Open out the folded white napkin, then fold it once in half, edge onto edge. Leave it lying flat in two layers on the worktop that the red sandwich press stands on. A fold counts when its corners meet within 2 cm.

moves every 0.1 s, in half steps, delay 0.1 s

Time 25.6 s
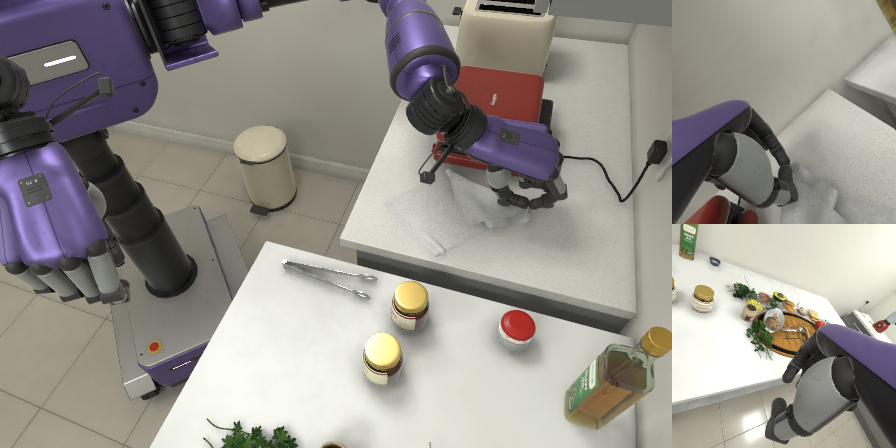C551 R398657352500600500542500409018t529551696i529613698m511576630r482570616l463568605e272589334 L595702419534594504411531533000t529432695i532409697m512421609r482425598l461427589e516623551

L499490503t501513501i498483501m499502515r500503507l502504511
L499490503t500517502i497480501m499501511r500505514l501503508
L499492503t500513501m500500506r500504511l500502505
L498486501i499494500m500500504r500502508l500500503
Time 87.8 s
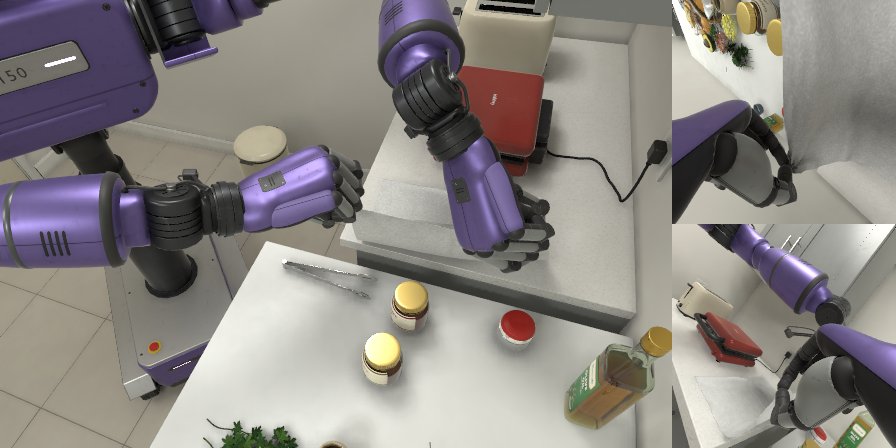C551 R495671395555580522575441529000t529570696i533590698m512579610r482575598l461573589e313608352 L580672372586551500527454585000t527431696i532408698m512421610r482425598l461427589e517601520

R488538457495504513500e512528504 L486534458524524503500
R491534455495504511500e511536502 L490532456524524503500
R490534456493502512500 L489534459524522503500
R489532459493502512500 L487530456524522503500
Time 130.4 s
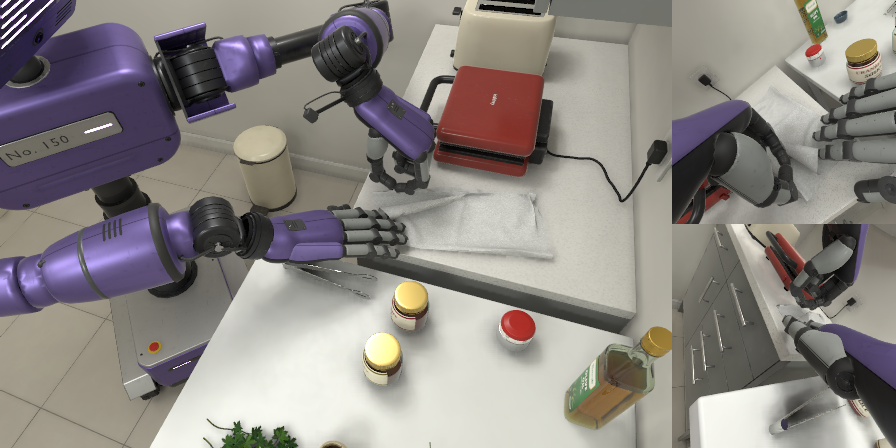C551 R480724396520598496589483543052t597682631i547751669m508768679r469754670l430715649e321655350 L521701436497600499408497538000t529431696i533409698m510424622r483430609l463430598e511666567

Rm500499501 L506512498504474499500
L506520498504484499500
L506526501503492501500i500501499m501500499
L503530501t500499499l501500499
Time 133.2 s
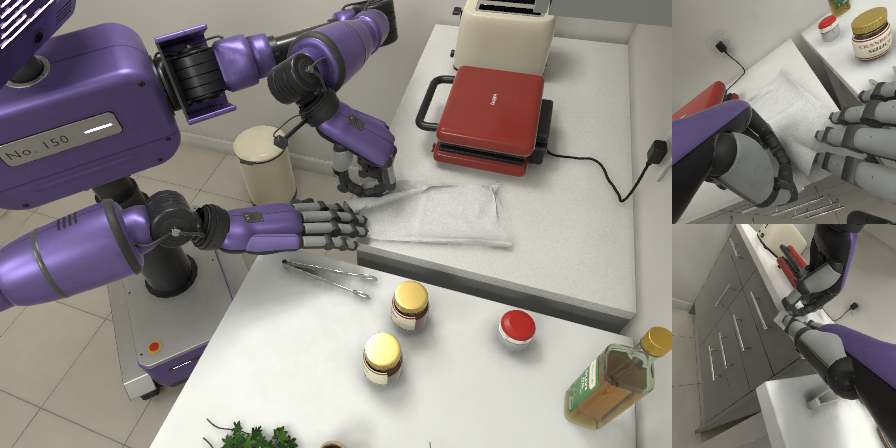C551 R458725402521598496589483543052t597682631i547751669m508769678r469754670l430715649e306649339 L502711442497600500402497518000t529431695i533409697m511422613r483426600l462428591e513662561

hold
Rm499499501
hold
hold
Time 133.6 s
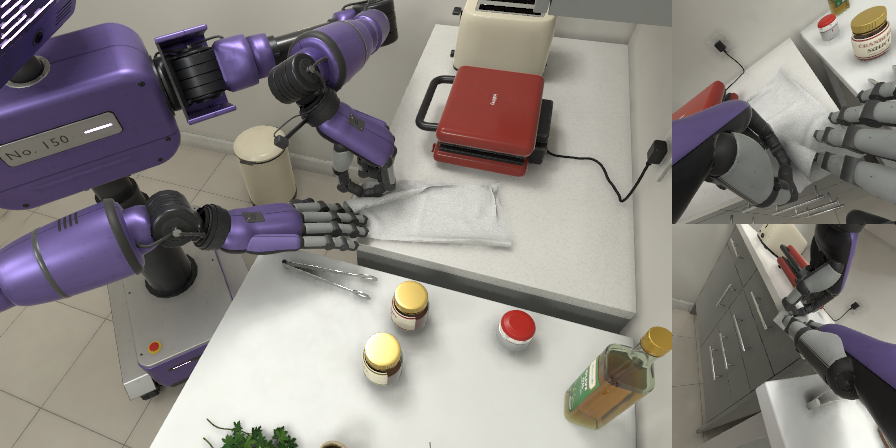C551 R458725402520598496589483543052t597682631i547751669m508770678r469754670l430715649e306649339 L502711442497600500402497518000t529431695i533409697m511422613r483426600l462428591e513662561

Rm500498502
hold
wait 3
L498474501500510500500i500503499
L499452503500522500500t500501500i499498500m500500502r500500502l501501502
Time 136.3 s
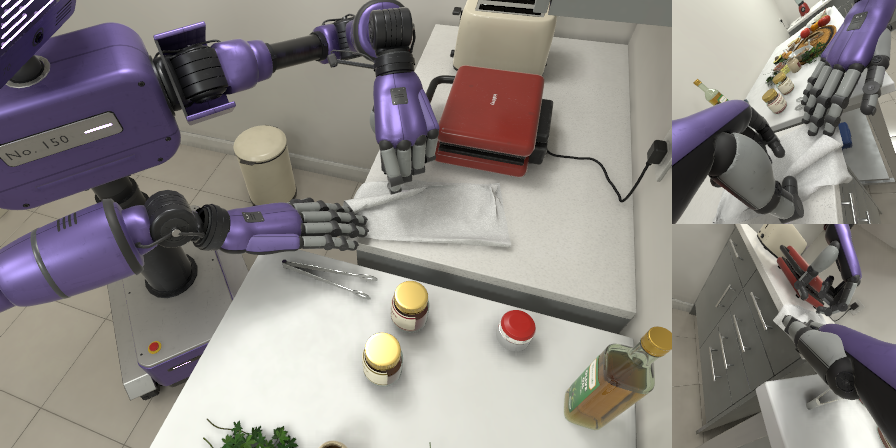C551 R458725402520598496589483543052t597682631i547751669m508768679r469754670l430715649e306649338 L519699441501599484493516599024t529454696i529383698m511424630r483429616l463432605e494689590

L509512503493532500500e514490486
L505520504494530502500e517488482
L502516503497518502500
L499504503498504501500
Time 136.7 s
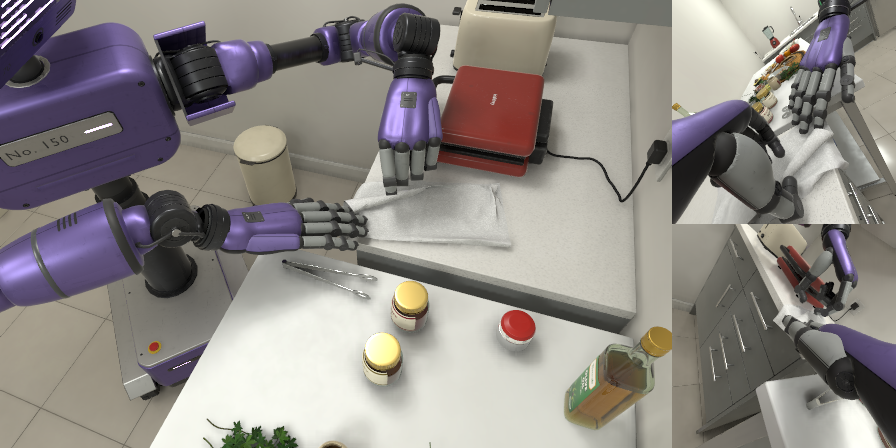C551 R458725402520598496589483543052t597682631i547751669m508769678r469754670l430715649e306649338 L520703441496598479518521596024t529454696i529383698m511424630r483429616l463432605e495691589

Rm500498501
hold
hold
hold
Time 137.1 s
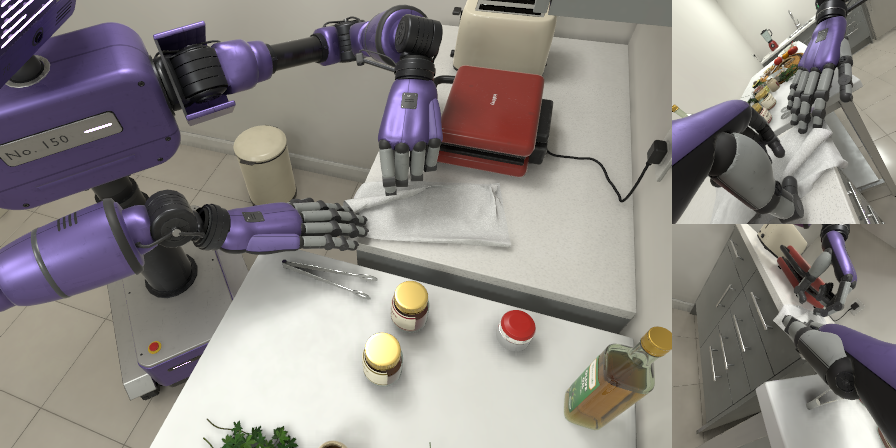C551 R458725402520598496589483543052t597682631i547751669m507768678r469754670l430715649e306649339 L520703441496598479518521596024t529454696i529383698m511424630r483429616l463432605e494691589

L498498501
L498500501
hold
Rm500499502
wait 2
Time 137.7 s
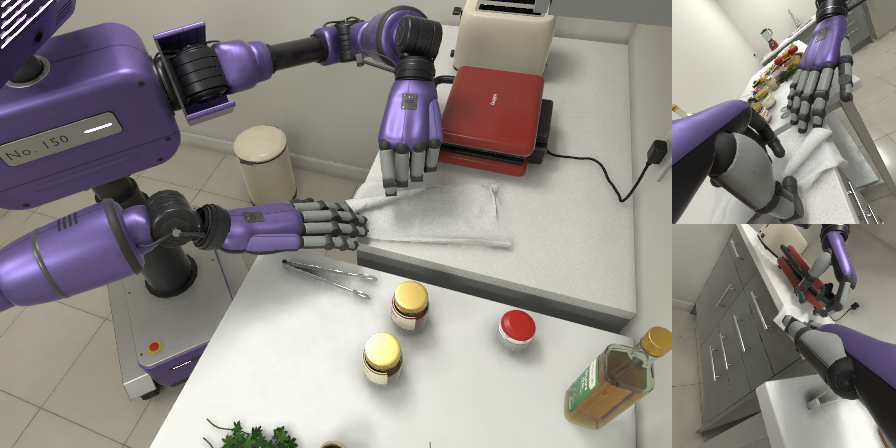C551 R458725402520598496589483543052t597682631i547751669m507768678r469754670l430715649e306649339 L520703441496598479517521596024t529454696i529383698m511424630r483429616l463432605e494691589

L499498503
hold
L498506504
L496516505497500499500
L494520506496500501500
L494520506494500502500
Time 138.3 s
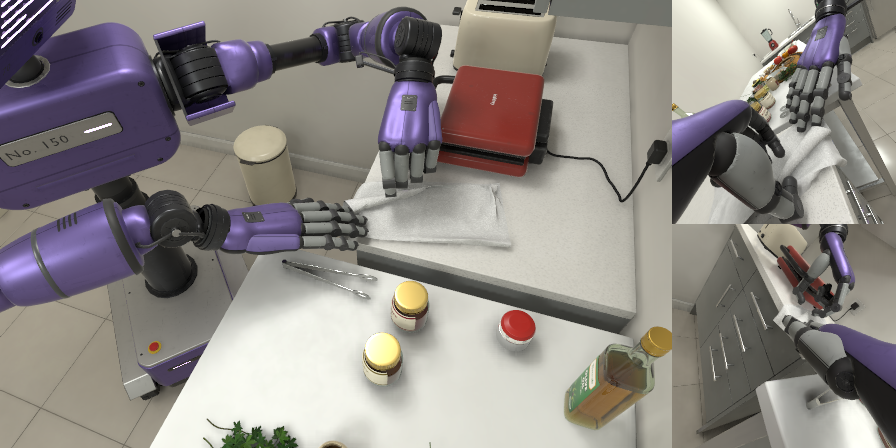C551 R458725402520598496589483543052t597682631i547751669m508768678r469754670l430715649e306649339 L520705441496598479517521596024t529454696i529383698m511424630r483429616l463432605e493692590

Rm501499502 L496518505494500502500
L496518505496500501500
L498512504496500501500
L497504502
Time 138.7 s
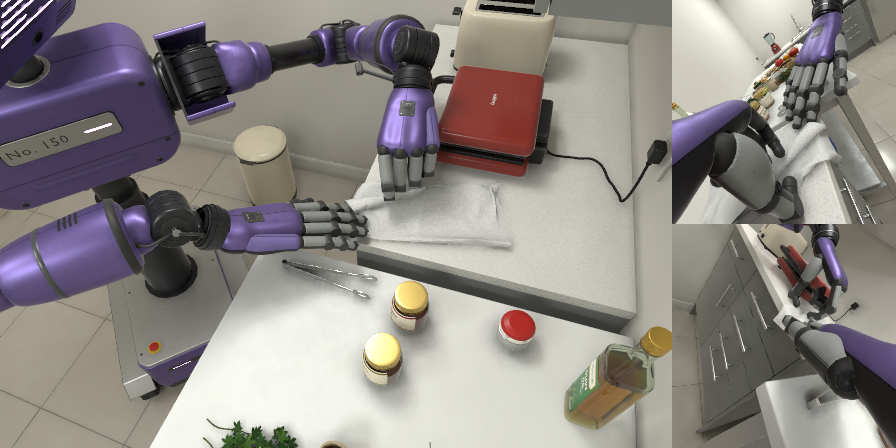C551 R458725402520598496589483543052t597682631i547751669m508769678r469754670l430715649e306649339 L519709442496597475517525595024t529453696i529383698m511424630r483429616l463432605e490695594

hold
Rm500498502 Lt500501500
hold
L499504503
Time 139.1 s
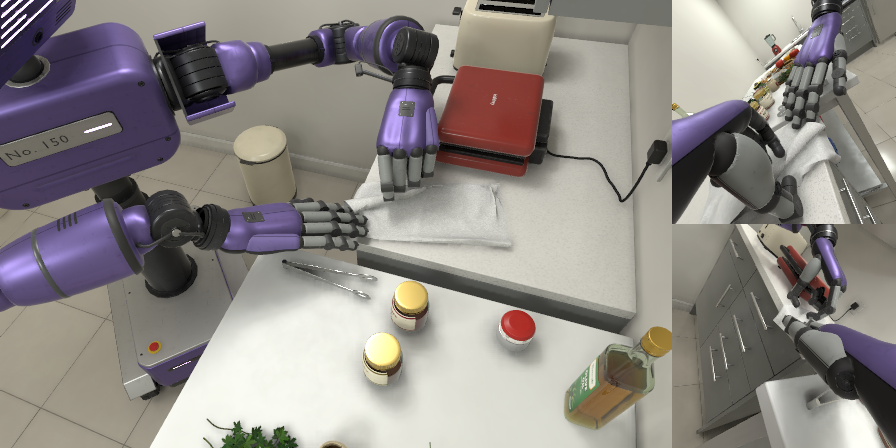C551 R458724402520598496589483543052t597682631i547751669m508769679r469754670l430715649e306649338 L519709442495597475517526595023t529453695i529383698m511424630r483429616l463432605e490695594

R497500502 L498502508
R495500503 L497502514
R489500505 L494502516e504504495
R482500510 L487502516t501503502
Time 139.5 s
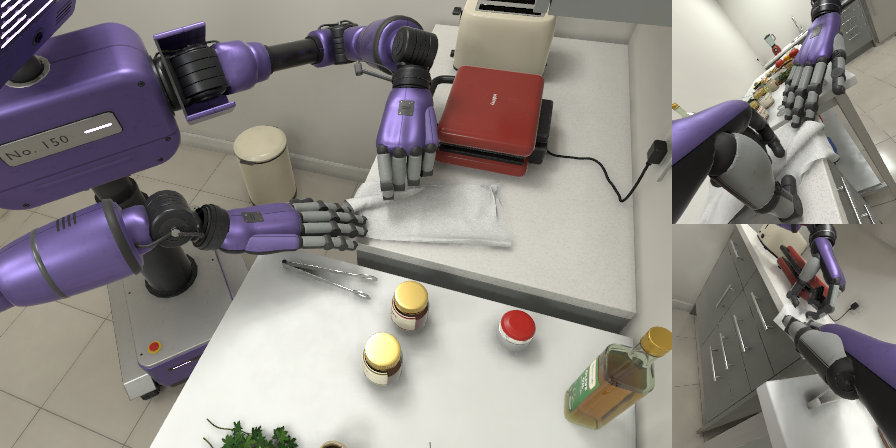C551 R458725403520598496589483543052t597682631i547751669m508769678r469754670l430715649e306649338 L519709444496597475517526595022t529452695i529383698m511424630r483429616l463432605e489696595

R478500510 L480502516
R475498510 L472502516t501504502
R473500511 L472502516
R473500511e491528490 L473502513
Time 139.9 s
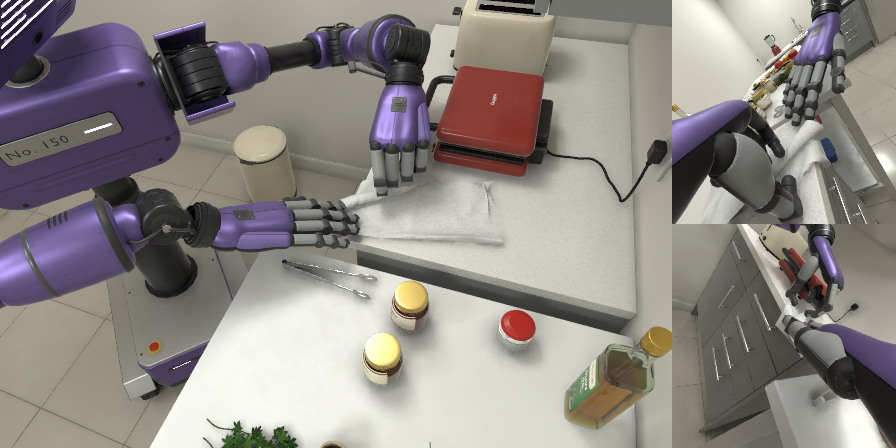C551 R453724404521598496589483543052t597682631i547751669m508768679r469754670l430715649e303648337 L514709446496597474517526595023t528452695i529383698m511424630r483429616l463432605e486699597

R476500511m500499501e493540490 L475502512t501504502
R480500509e494538492 L477502513
R484500508m500499500e497526495 L482504510
R488500508 L487504506
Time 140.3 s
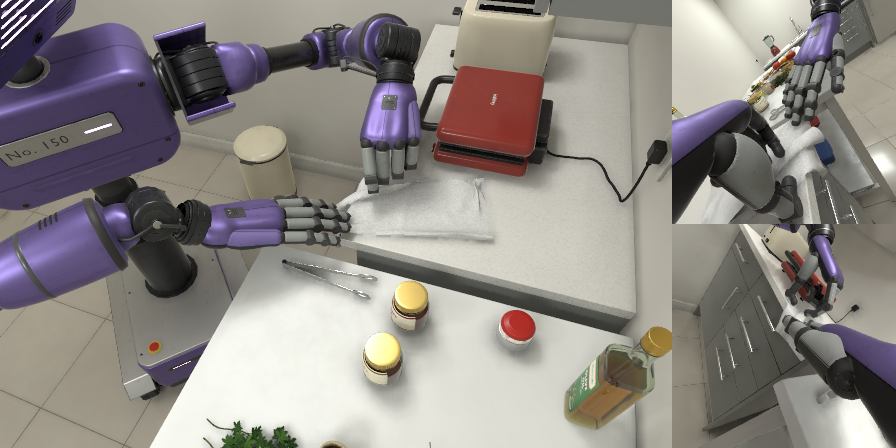C551 R448725406521598496589483543051t597682631i547751669m508767680r469754670l430715649e300652334 L510709449496597474517526595023t529453696i529383698m511424630r483429616l463432605e483701599

R493500504 L492504503
Rm500501499 L495504503t501504501
Rm500501499
Rm500501499
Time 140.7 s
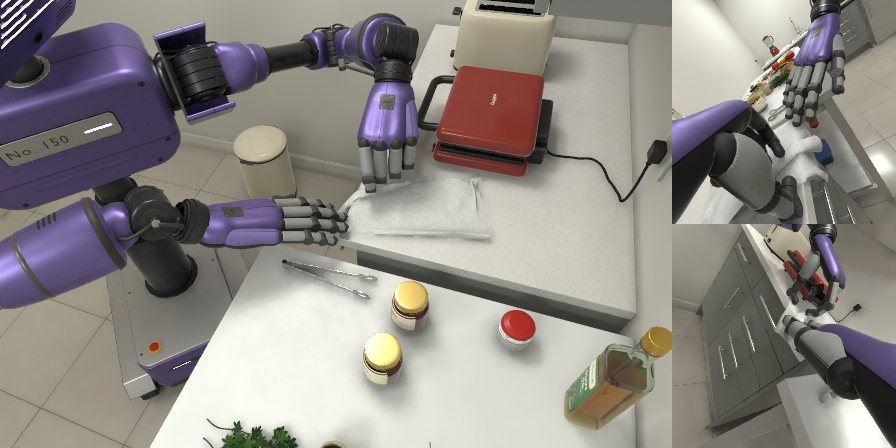C551 R447725406520598496589484543051t597682631i547751669m508767679r469754670l430715649e299652334 L509709449496597475517526595024t529453696i529383698m511424630r483429616l463432605e483701599

hold
R499498503
hold
hold
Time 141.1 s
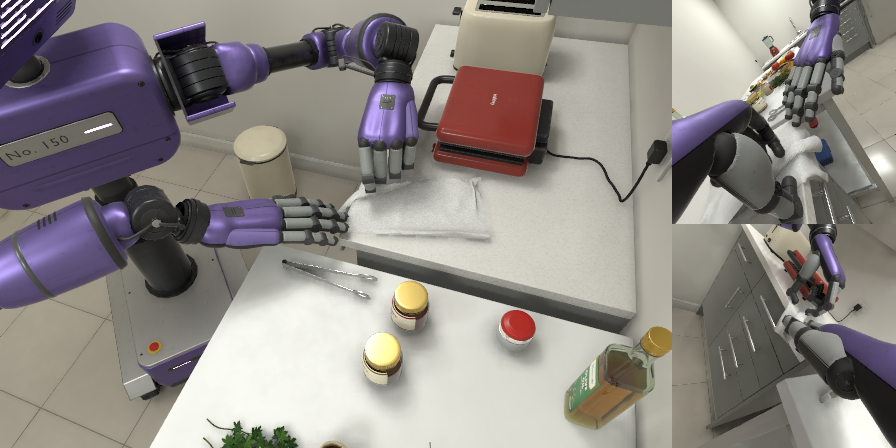C551 R447725406519598496589484543052t597682631i547751669m508768678r469754670l430715649e300652334 L509709449495597475517526595024t529454696i529383698m511424630r483429616l463432605e483701599

Lt502504502
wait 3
Lt501503501
hold
hold
R499492503 L507480496e527484479
R499484503 L518460488t500503501e544468465
R498482501 L540454478502500499500t499500500e559448455
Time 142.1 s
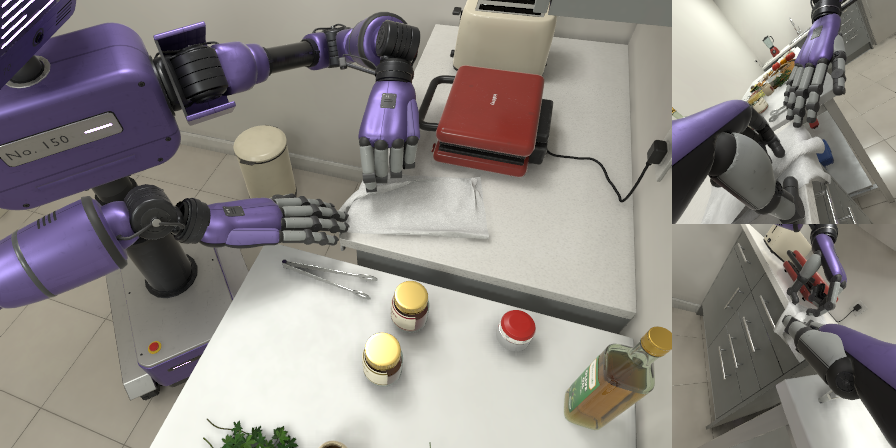C551 R447723406520598496589484543052t597682631i547751669m508768678r469754670l430715649e300651334 L511705448495597474517526595027t530456697i529383698m511424630r483429616l463432605e485700597

R500484500 L559466473507498500500t499498500e568432447
R506490498 L579482466511496498500t499497499e571424437
R511494498 L590494461512496497500e569422434
R513496498 L594496461511494495500e563420433
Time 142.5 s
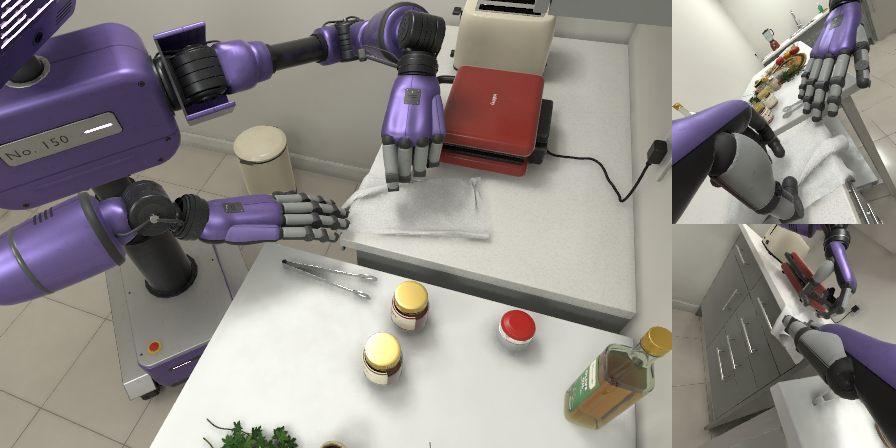C551 R449721406519598496589484543052t597682631i547751669m508768678r469754670l430715649e300650335 L526701441495598482517519597024t529454696i529383698m511424630r483429616l463432605e497687587

R513498498 L594498461511494495500e558422432
R512498497 L594498461512494492500e553426428
R512498497 L594498461512494492500e550428420
R514498495 L594494461510492491500
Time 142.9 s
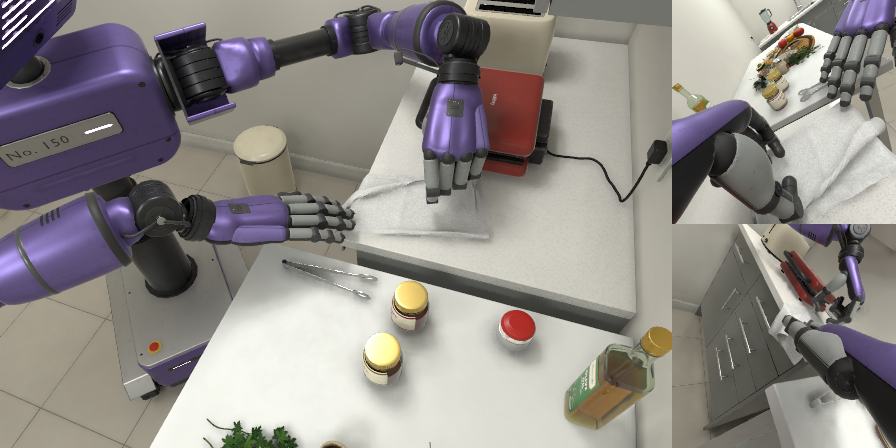C551 R452721405519598496589485543052t597682631i547751669m508768678r469754670l430715649e302650336 L547701432495599491515509598024t529453696i529383698m511424630r483429616l463432605e508672572

R512502499 L592498462510492491500
R509506499 L583512466508494490500
R504508499 L569526473506496491500
R501508502 L548534485
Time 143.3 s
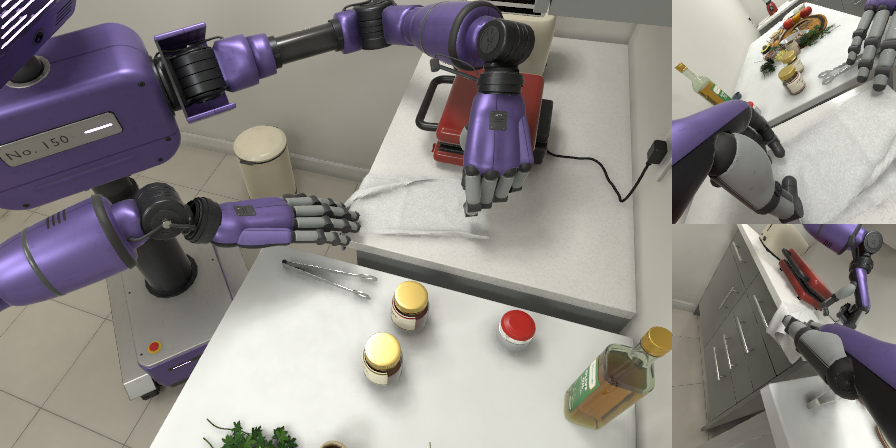C551 R454722404519598496589485543052t597682631i547751669m508768678r469754670l430715649e304652337 L565704425496600499513501599024t529453696i529383698m511424630r483429616l463432605e515661558

R499508503 L527538494
R499510503 L510536501
R498510504 L502530503
L499516503497498495500
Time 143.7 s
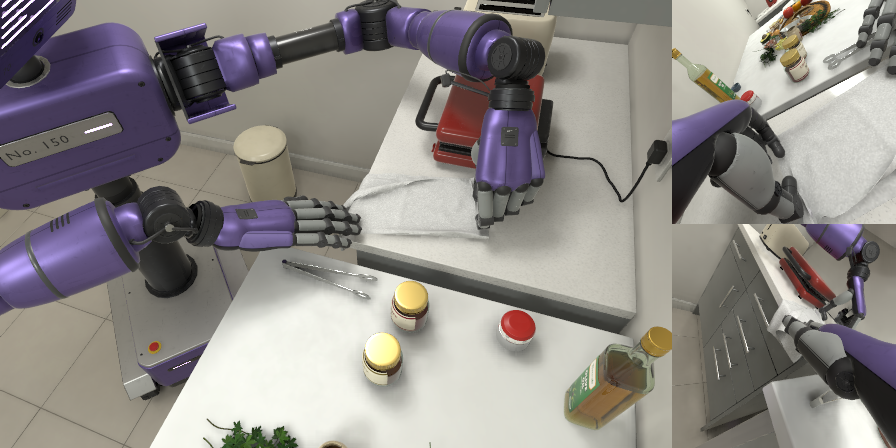C551 R454724404519598496589484543052t597682631i547751669m508768678r469754670l430715649e304653337 L569710424498600499512501599024t529453696i529383698m511424630r483429616l463432605e515660556

hold
R498500501 Li500501500m499500499l500500499
Rm500499502 Lt500498499i500503499m500500495r500500495l500499496
Lm500501494l501499495
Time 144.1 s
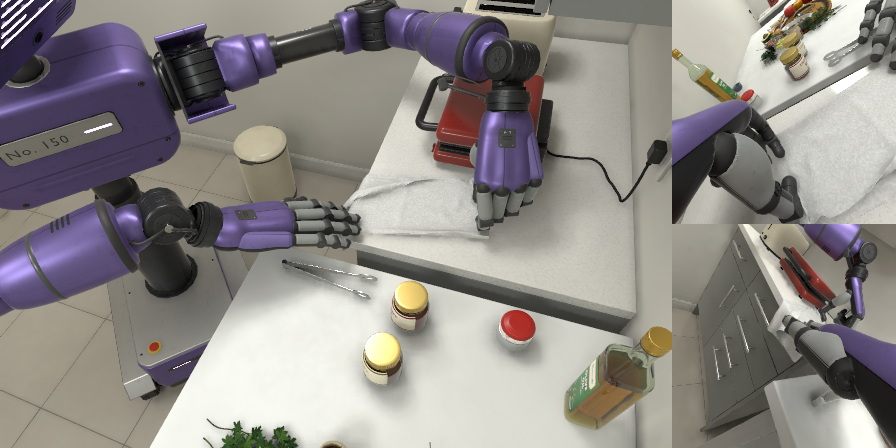C551 R454725404520598496589484543052t597682631i547751669m508769677r469754670l430715649e304653336 L569711423500600498511502599023t529453695i529384697m511424629r483429615l463432604e514662558

Lm500500494r500500495l501499495
Lm500500494r500500495l501499496
R501500502 L499502503m500500494r499499495l501499496
R504500499 L503502501m500500495r499499495l500499496
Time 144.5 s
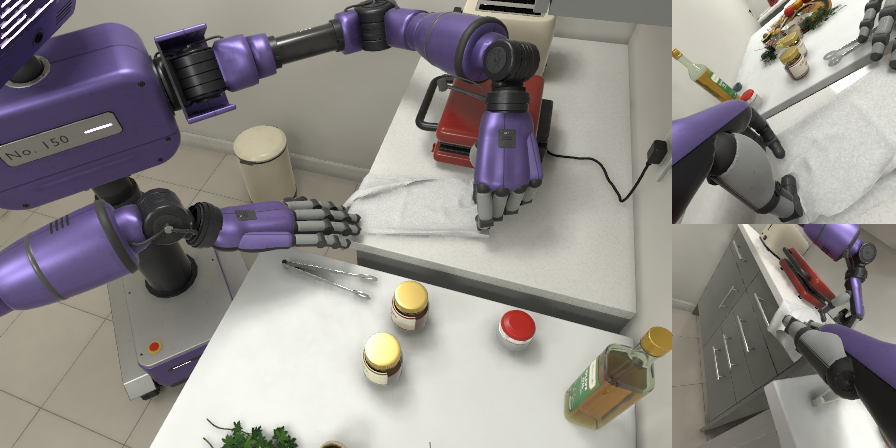C551 R454725404520598496589483543052t597682631i547751669m507769678r469754670l430715649e303654336 L569711423500600498511502599020t529451694i529386696m511424621r483429608l463430598e514662558

R512500497 L511502498t500500501i500500501m500499495r499499496l500499496
R518500495 L518502495r500498497l500499497
R523500494 L523502494t500499501i500501501m500499500l501500499
R526500492m500498502 L527502494m500500503r500499501l501501502
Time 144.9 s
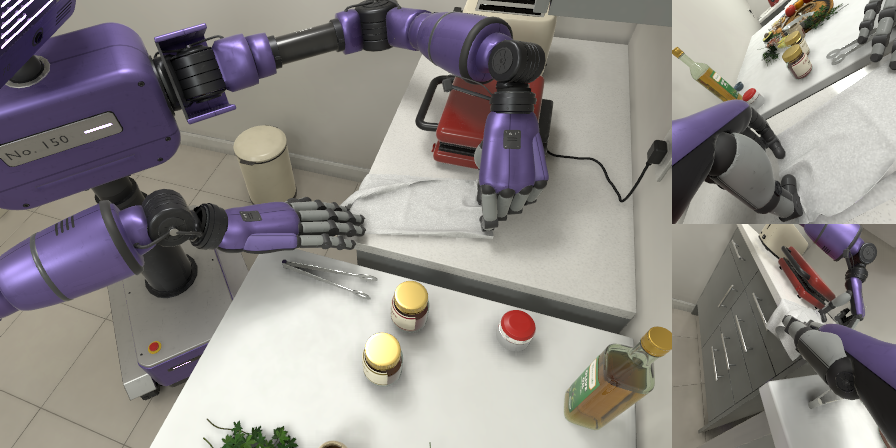C551 R457725403520598496589484544052t597682631i547751669m508769678r469754670l430715649e305654337 L572711422500600498511502599020t529451695i530387697m511423615r483428603l462429593e515661556

R528500491 L526502492m500501505r500500503l501501503
R528500491 L528502491m500501505r500501504l501501504
R526500492 L526502492m500501505r500501504l501501504
R522500493m500498503e522510514 L523502494i500500501m500500504r500501504
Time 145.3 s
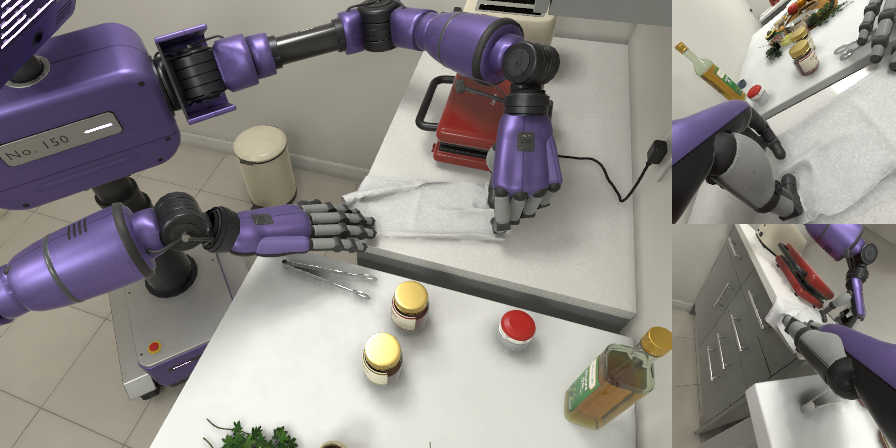C551 R463725401520598497588484544052t597682631i547751669m508769678r469754670l430715649e309656340 L578711420499600498511502599018t529450695i530388697m511424621r483428607l463430597e517658551

R517500496 L517502496m500500503l500500503
R512498497 L512502499m500500503r500500503l500500502
Rm500497504 L506502501l501500502
Lt500500501m500500502
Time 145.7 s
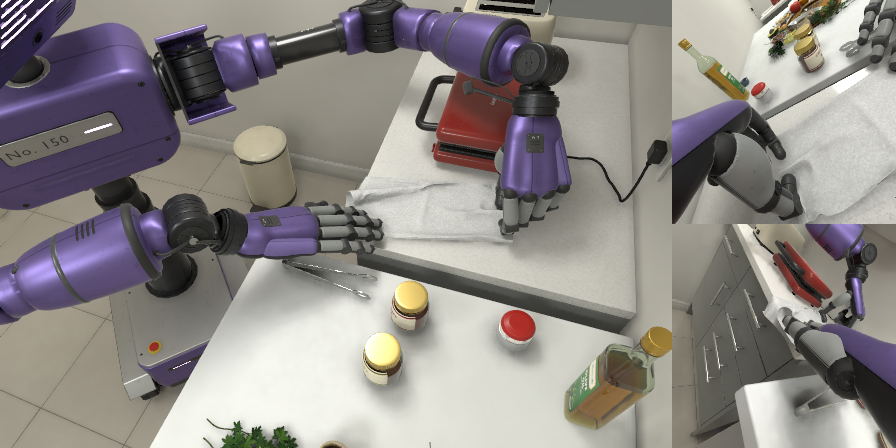C551 R467725399520598497589483543052t597682631i547751669m508769678r469754670l430715649e312656342 L582711419499600498511502599017t529450695i530389697m511424625r483429611l463431601e518656547

R498500501 L499502503r500500501
Rm501497502 Ll500500501
L499504503t500499500m500500501
Lr499501501
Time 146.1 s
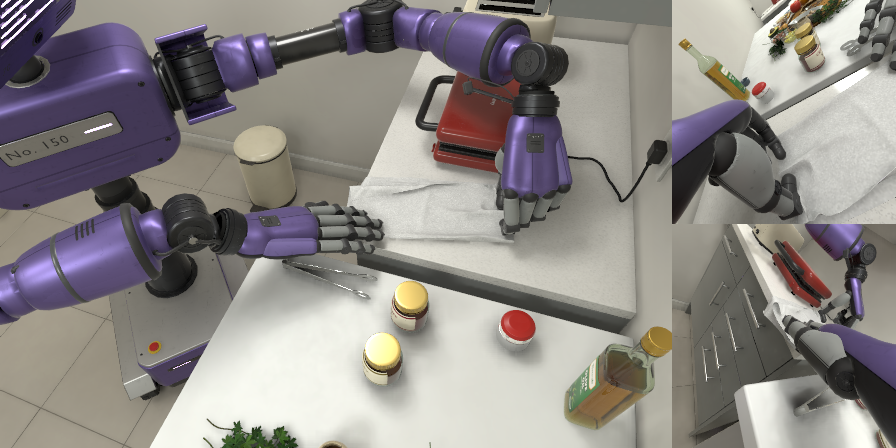C551 R467725399520598496589483543052t597682631i547751669m508768679r469754670l430715649e312656342 L582711419500600498511502599017t529449696i530389697m511424626r483429612l463431602e518656548

Rm500498502
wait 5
Rm500499502 Lm500499501
hold
hold
Rm499498502
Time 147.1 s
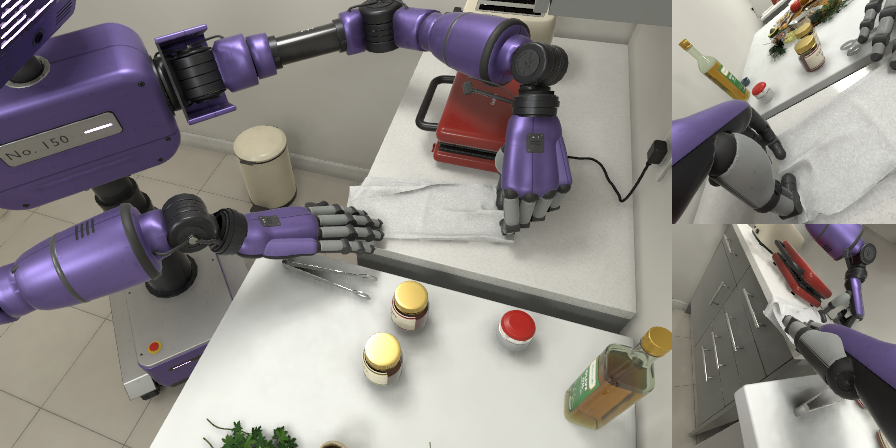C551 R467725399520598496589483543052t597682631i547751669m508768678r469754670l430715649e312656342 L582711419500600498511502599016t529449695i530389697m511424627r482430613l462431602e517656548

R501500502
R504500499 L503502501t500502500i500498500m500500501r500500501l501501501
R511500498 L509502499t499504501i499495501m500500502r500500502l501501502
R516500494 L516502494t499505501i499494501r500500502e509478453
R520500494 L519502492m500500502e510474447
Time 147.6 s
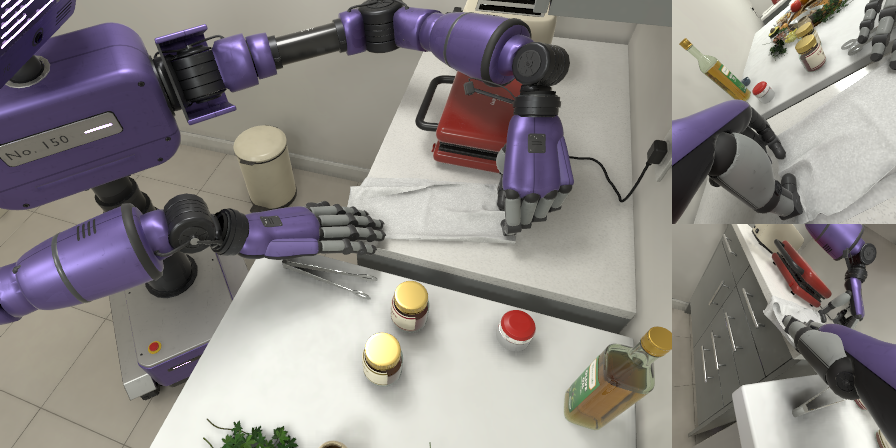C551 R468724399520598496589483543052t597682631i547751669m507768679r469754670l430715649e313656342 L583711418500600498511502599018t529450695i530387697m511424628r482430614l463432603e518656547

R524500493m500499502 L525502490t499504500i499495500r500500501
R528500491 L528504491i499497500
R529500490 L528504491
R528500491m501498502 L528502491
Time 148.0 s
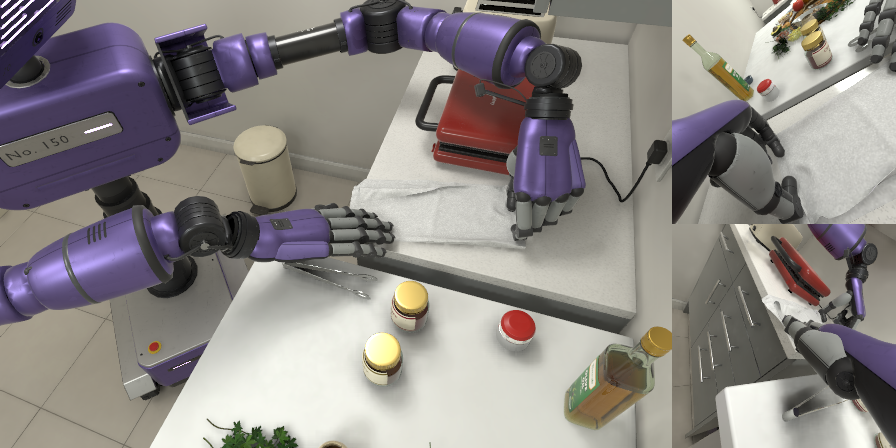C551 R474724396519598497589484544052t597682631i547751669m507769678r469754670l430715649e318659347 L589711415499600498511502599025t529454695i529382697m511424630r482430615l463432604e519652539

R528502491 L527502489t500498501i500503500m500500497r500499498l500499498
R527500489 L527502489t501495500i501506499m500501494r500500495l501499495
R522500493m500497502 L523502492t501493499i501507498r500500495
R519500492 L520502494t501493499i501506499m500500494r500500495l501499496
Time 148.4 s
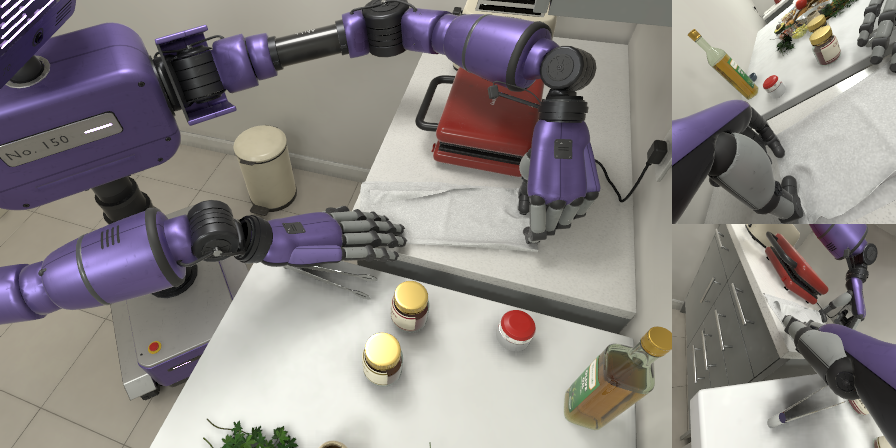C551 R480724394520598497588484544052t597682631i547751669m508769678r469754670l430715649e321660349 L594711413499600498512502599021t529452695i529385697m511424627r483429613l463431602e520650533

R514500495 L514500495t500497500i500503500m500500494r500499495l501499496
R509500499m499498502 L508500497i500500501m500500494r500499495l501499496
Lm500500495r500499495l501499496
Rm499499503 L498500501i500499501m500499496r500499496l500499497
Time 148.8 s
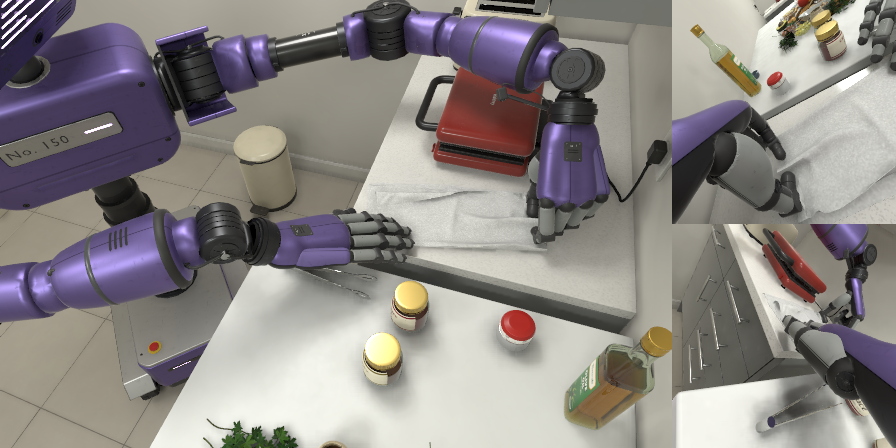C551 R483724393520598497589484543052t597682631i547751669m508768678r469754670l430715649e323661352 L598712412499600498511502599012t530446694i530390696m511424619r483429607l463430596e520649528

Lm500499500r499498499l500500499
Lm500499503r499499502l500501502
Lt500501501i500499502m500500505r499500504l501501504
Li499499502m500500505
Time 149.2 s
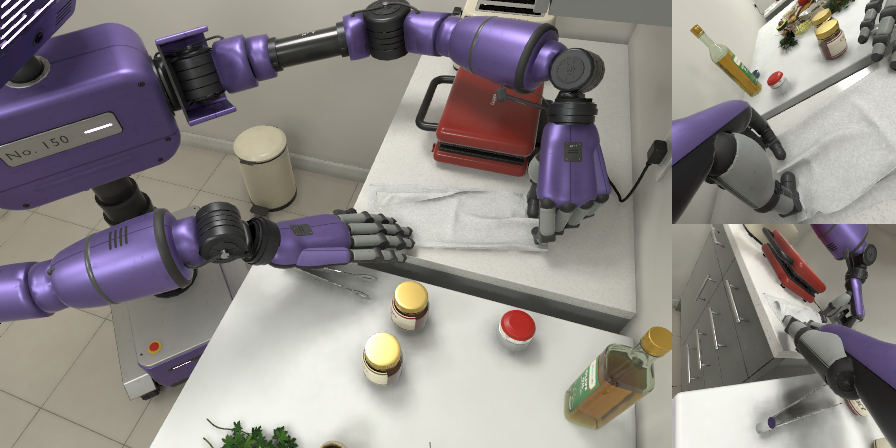C551 R483724393520598496589483543052t597682631i547751669m507769679r469754670l430715649e323661351 L598712411500600498511502599013t530446694i530390696m511423617r483428604l462429594e520649529

L497502499t499504502i499496502m500500505r500500503l501500503
Rm501498501 L498504497t499508502i498491502m500501506r500500504l500501503
L497504495t498509503i498490503m500501506r500499505
L498506494t499509503i499491503m499500504r500500504l500500503
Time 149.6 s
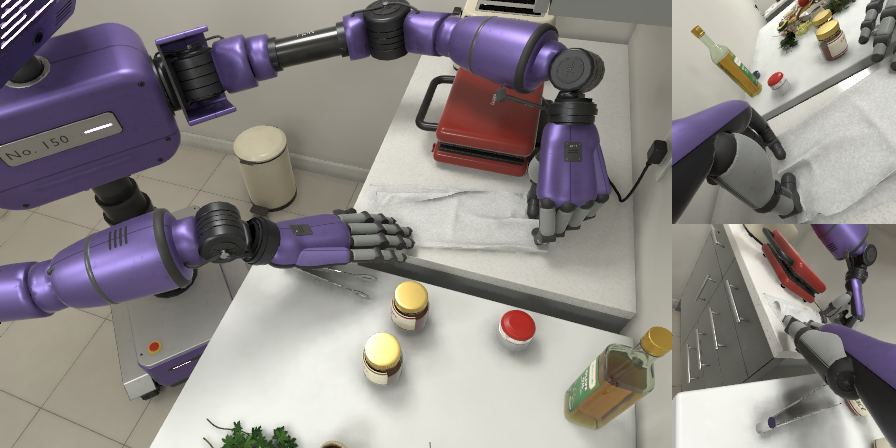C551 R483724393520598496589483543052t597682631i547751669m507768679r469754670l430715649e323661351 L598711411500600498511502599017t529449696i530388697m511424624r482428609l462430599e520649528

L498506494t499507502i499493502m499499504r500500504l501500503
R500500500 L497508492500502500500t499506502i499494502l501500503
R498500497 L497510488500504500500t499505502i499494502r500501502
R497500495m500499501 L495510482500506500500t499504502l501501502
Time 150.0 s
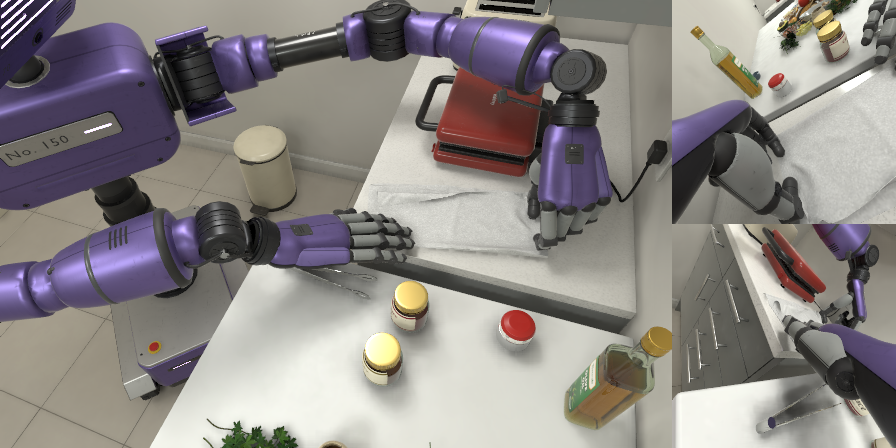C551 R483724393520598496589483543052t597682631i547751669m508768678r469754670l430715649e323661352 L598711409500600498512502599027t529456697i529381699m511424630r482428614l462431603e520648526

R497500492 L494510477502506499500r500501501
R497500492 L495510475502508499500
R497500495 L495510475500508500500t500502500i499497501e498494426
R497500495 L493510476500506500500
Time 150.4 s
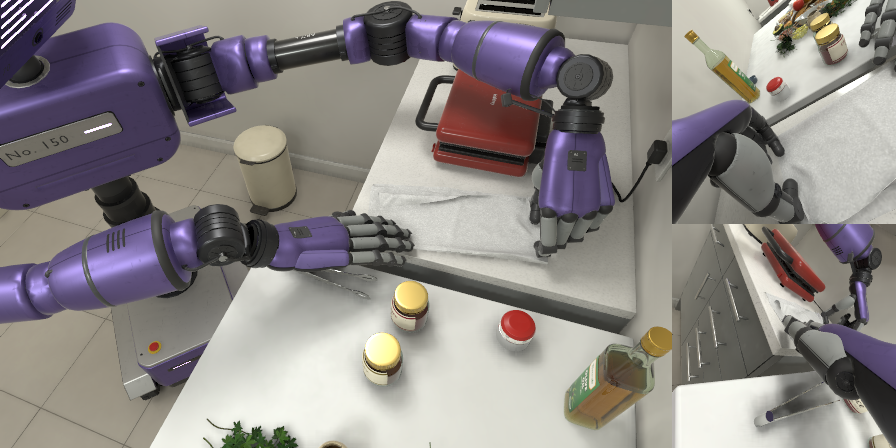C551 R483724391520598496589483543052t597682631i547751669m508768678r469754670l430715649e323661351 L597711404500600498517502599030t528458698i528379700m510424630r483429616l463432605e521647519

R497500495 L493510478499506498500t499503501
R495500496m499500501 L494510484
L495510489500504500500i499497502
Lt500501501
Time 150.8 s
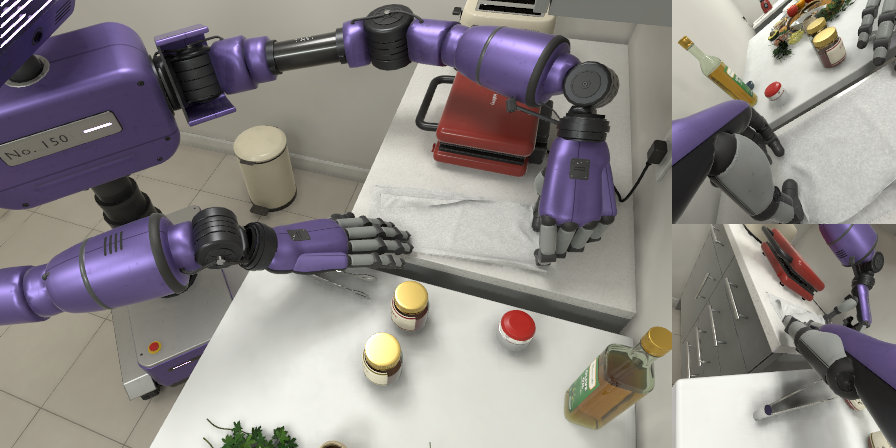C551 R482725390520598496589483543052t597682631i547751669m508768678r469754670l430715649e322662350 L596711399500600498521502598031t527459697i528379699m510424630r483429616l463432605e521646513

R500500500 L497510499
Rm500499502
Lt501500501
Rm500498502
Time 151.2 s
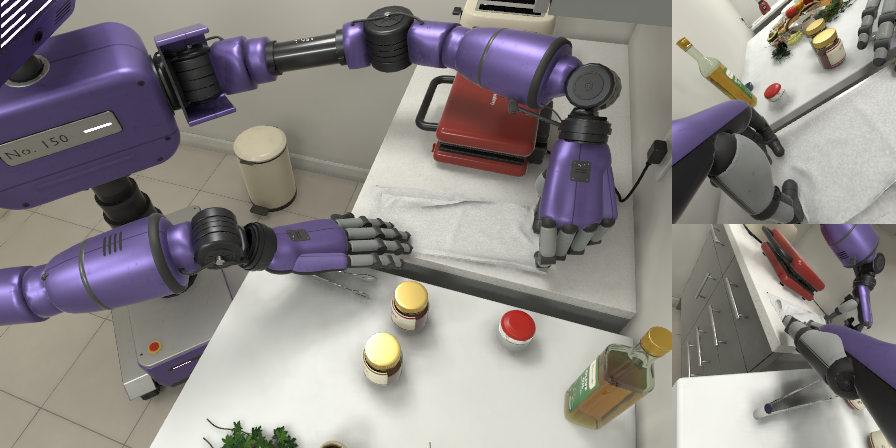C551 R482725389520598496589484543052t597682631i547751669m507769678r469754670l430715649e322662350 L596711398499600498522502597031t527459697i528379699m510424630r483429616l463432605e520646511

Rm500499500 Lt501500501
Rm500499500 L498508504t502497499i500501499
Rm501499501 L498492504t501493500i501506499m500500498r500500498l500500499
Rm501498502 L498470504t501485498i502514496m500501494r500500495l501499496
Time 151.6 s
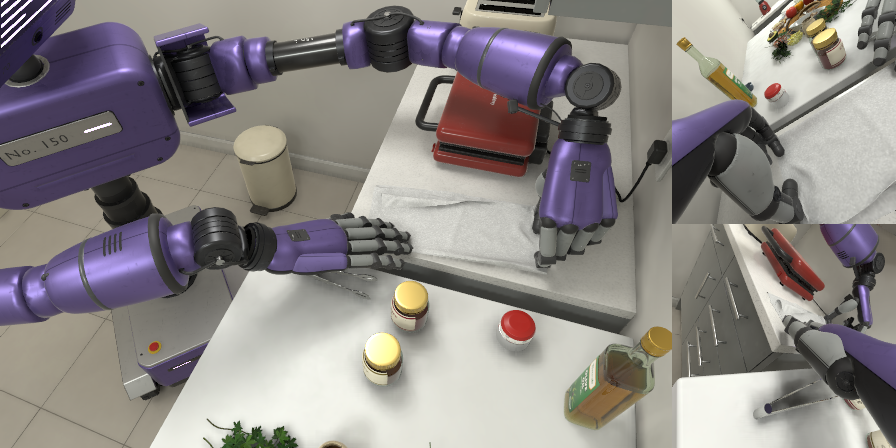C551 R482725389520598496589484543052t597682631i547751669m507769678r469754670l430715649e322662350 L596711398499600498522502597030t528458697i528379699m510424630r483429616l463432605e520646511

L501460519497498499500t501480495i503520493r500500495l501499495
L502466539493496500500t502482493i503517492m501500494r500500495l502499495
Rm500498502 L509486559492496503500t500509501i499492502m500500504r500500504l500500503
L515500565492496503500m500500504r500500504l500501503e500514522
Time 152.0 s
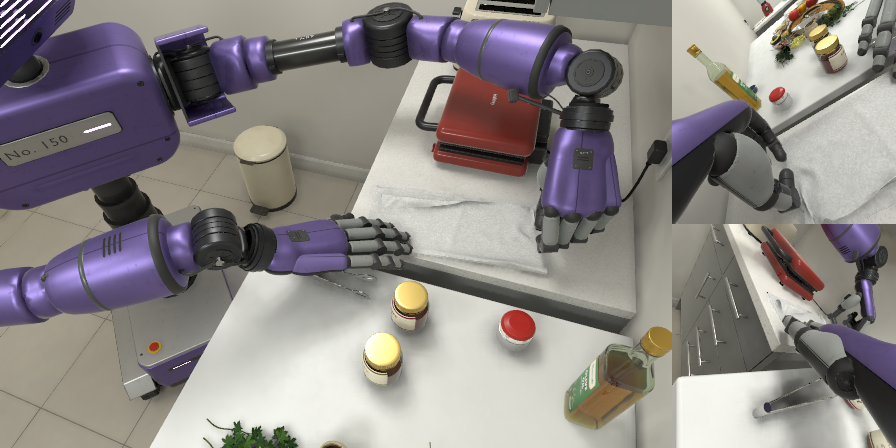C551 R482724389520598496589483543052t597682631i547751669m508768678r469754670l430715649e322661350 L597704401500600496521504598000t530437692i531398693m511425623r483429611l463431600e520645516

L509504545495496503500e499508503
Re510506508 Li499496501m500499503r500500501l500500502
Lr500500501
hold
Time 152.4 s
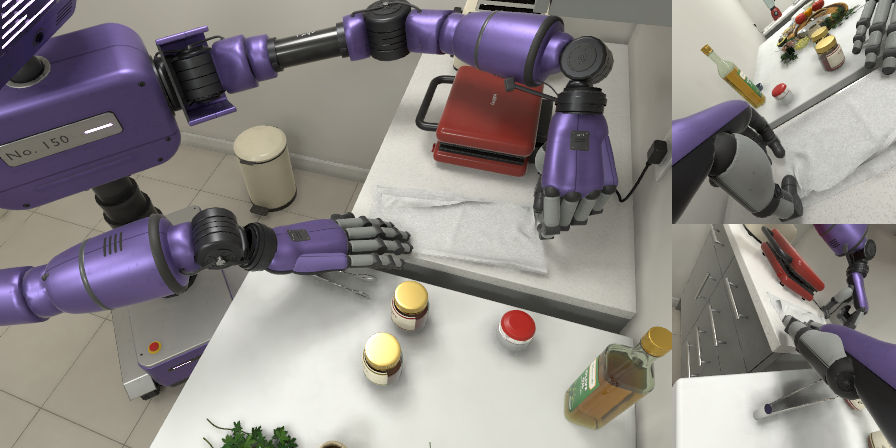C551 R482725389520598496589483543052t597682631i547751669m507768678r469754670l430715649e322661350 L599705410499600491518509598022t529453696i529384698m511425628r483430615l463432603e520648525

hold
R497498502500500500500 L499510510497498499500l501500500
L501522516
Rm500499502 L501526516
